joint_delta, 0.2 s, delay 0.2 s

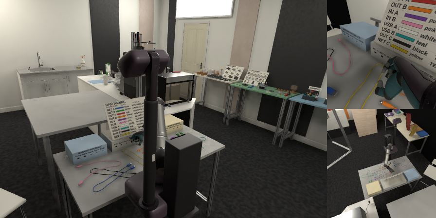R joints 31 57 -4 77 -119 -59 99, 592 -160 73, -15 45 -88, 95 31 0, 13, tips 17 27 107, 17 66 108, 7 43 74, -10 40 66, -21 40 59. Torso joints 705. Base. Camera -643 564 901, 73 -59 -34, -61 -79 4

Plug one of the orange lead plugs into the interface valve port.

R546598482354486456528501t500500500i500500500m500500500r500500500l500500500 B500500500
